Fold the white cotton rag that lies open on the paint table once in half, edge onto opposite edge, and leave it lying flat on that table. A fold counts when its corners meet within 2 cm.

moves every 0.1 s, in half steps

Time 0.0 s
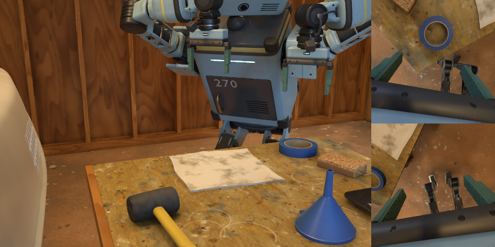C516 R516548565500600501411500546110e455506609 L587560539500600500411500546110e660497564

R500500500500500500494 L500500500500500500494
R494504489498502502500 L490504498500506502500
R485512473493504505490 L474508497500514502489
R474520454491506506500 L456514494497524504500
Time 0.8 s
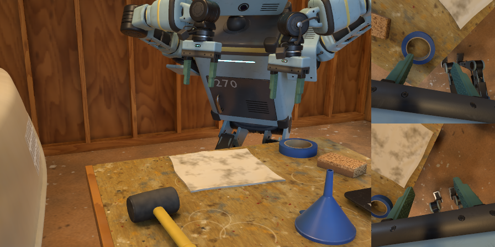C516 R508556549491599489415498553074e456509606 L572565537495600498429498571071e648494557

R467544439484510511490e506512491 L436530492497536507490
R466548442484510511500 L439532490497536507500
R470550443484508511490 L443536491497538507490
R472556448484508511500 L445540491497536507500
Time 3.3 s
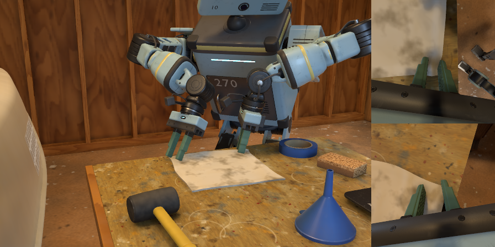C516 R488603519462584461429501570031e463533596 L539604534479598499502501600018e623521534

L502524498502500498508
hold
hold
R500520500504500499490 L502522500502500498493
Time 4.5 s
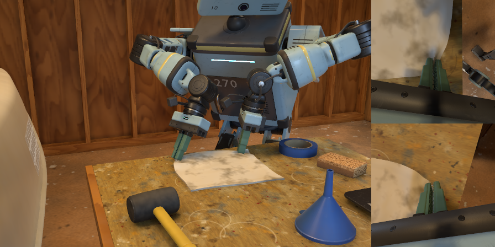C516 R490603517462585462429500570004e465534595 L539603531478598500502500600004e623521534

L503512496500500498490
R502512498
R502508498 L503508494
R505488495498498498500 L502486490
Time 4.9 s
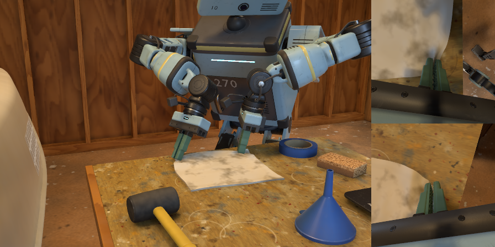C516 R491603517462585462429500570004e465534595 L539603531479598500502500600003e623521534

R508462489494496497500 L501462484502498498500
R510444480491494494500 L503442476504500501500
R512442472487492493500 L506440469504500501500
R514454458480490490500 L509454455506500501500
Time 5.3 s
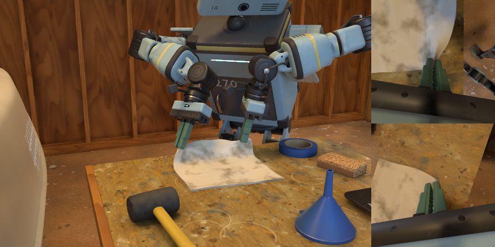C516 R493592511468582453426509566004e464529596 L540592525478598503502498600003e625518535

R517470446476488487500 L512468441506500501500
R518486440472486486500 L515486434508500502500
R520500439470484486500 L515500432508500502500
R518510438470484486500 L517514434508500502500
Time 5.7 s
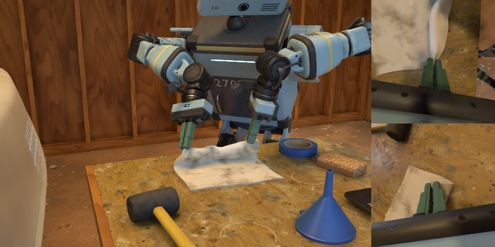C516 R497590499482573435421529554004e463532596 L543590511477597508502492600003e626520535

R516518438472484486500 L517520436506500503500
R516522440472484486500 L517524436506500503500
R516524440472484486500 L517526436506500501500
R515524444472486486500 L516526440506500501500
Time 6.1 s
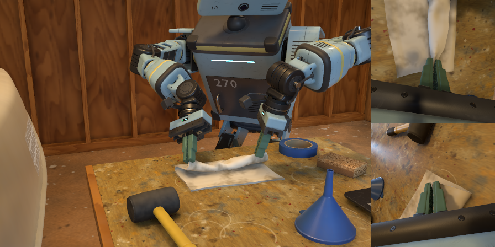C516 R500594486496560420420546538004e464541595 L547595497476596513502487599003e624526533

R512524449474488487500 L517524446506500501500
R510520459480490490500 L515520456506500501500
R506516469485492493500 L510516467
R503508482 L507510483
